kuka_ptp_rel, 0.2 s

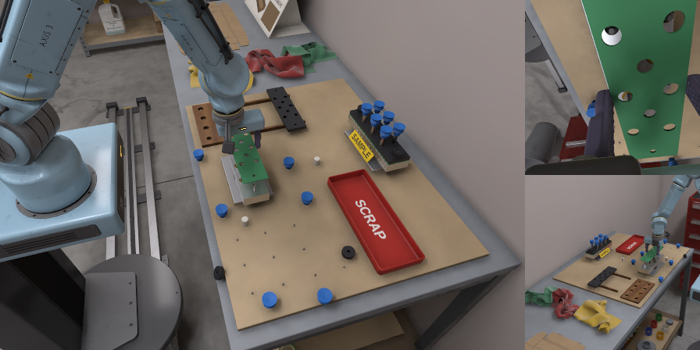R joints 23 35 28 127 -45 30 -63, 457 -5 126, 0 0 -100, 100 0 0, 57. Torso joints 530. Base. Camera 368 -617 683, 18 66 -73, 96 -27 -2

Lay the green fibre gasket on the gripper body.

PTP_REL {A1 -0.46, A2 0.45, A3 -0.58, A4 0.05, A5 -0.36, A6 -0.65, A7 0.64}
GRIP(47.5)
